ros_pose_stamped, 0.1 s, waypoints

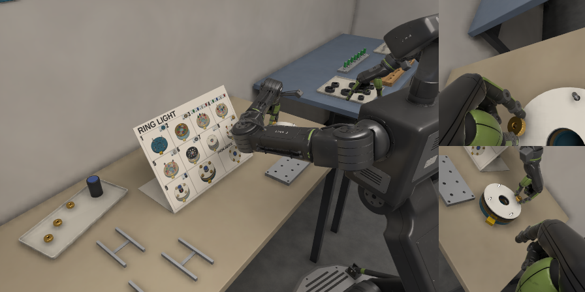R 328 -230 1040, 0 2 -100, 71 71 1, 72, tips 15 -12 123, 15 105 124, 7 44 75, -10 40 67, -21 39 59. L 573 1 909, 0 0 -100, -75 66 0, 3, tips 4 -33 125, 27 -58 127, 7 -45 72, -10 -41 65, -21 -40 58. Base. Camera -369 855 1614, 71 -44 -55, -54 -84 -2
right_pose: {position: {x: 0.3280, y: -0.2304, z: 1.0402}, orientation: {x: -0.383, y: -0.924, z: -0.007, w: 0.004}}
right_gripper: {position: 0.0716}
right_thumb: {thumb_x: 0.0153, thumb_y: -0.0120, thumb_z: 0.1230}
right_index: {index_x: 0.0149, index_y: 0.1054, index_z: 0.1236}
right_middle: {middle_x: 0.0066, middle_y: 0.0438, middle_z: 0.0749}
right_ring: {ring_x: -0.0103, ring_y: 0.0399, ring_z: 0.0665}
right_little: {little_x: -0.0211, little_y: 0.0387, little_z: 0.0594}
left_pose: {position: {x: 0.5730, y: 0.0008, z: 0.9090}, orientation: {x: -0.413, y: 0.911, z: -0.002, w: 0.001}}
left_gripper: {position: 0.0033}
left_thumb: {thumb_x: 0.0038, thumb_y: -0.0332, thumb_z: 0.1254}
left_index: {index_x: 0.0270, index_y: -0.0583, index_z: 0.1268}
left_middle: {middle_x: 0.0068, middle_y: -0.0446, middle_z: 0.0715}
left_ring: {ring_x: -0.0098, ring_y: -0.0410, ring_z: 0.0647}
left_little: {little_x: -0.0207, little_y: -0.0403, little_z: 0.0576}
base: {forward: 0.0000, left: 0.0000, turn_left: 0.000}

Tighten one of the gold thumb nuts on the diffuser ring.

right_pose: {position: {x: 0.3280, y: -0.2298, z: 1.0402}, orientation: {x: -0.387, y: -0.922, z: -0.005, w: 0.002}}
right_gripper: {position: 0.0717}
right_thumb: {thumb_x: 0.0158, thumb_y: -0.0121, thumb_z: 0.1229}
right_index: {index_x: 0.0147, index_y: 0.1057, index_z: 0.1242}
right_middle: {middle_x: 0.0066, middle_y: 0.0437, middle_z: 0.0748}
right_ring: {ring_x: -0.0104, ring_y: 0.0399, ring_z: 0.0665}
right_little: {little_x: -0.0209, little_y: 0.0387, little_z: 0.0593}
left_pose: {position: {x: 0.5745, y: 0.0000, z: 0.9083}, orientation: {x: -0.413, y: 0.911, z: -0.004, w: 0.000}}
left_gripper: {position: 0.0044}
left_thumb: {thumb_x: -0.0014, thumb_y: -0.0325, thumb_z: 0.1253}
left_index: {index_x: 0.0325, index_y: -0.0600, index_z: 0.1267}
left_middle: {middle_x: 0.0067, middle_y: -0.0447, middle_z: 0.0708}
left_ring: {ring_x: -0.0098, ring_y: -0.0410, ring_z: 0.0649}
left_little: {little_x: -0.0214, little_y: -0.0405, little_z: 0.0567}
base: {forward: 0.0000, left: 0.0001, turn_left: 0.000}
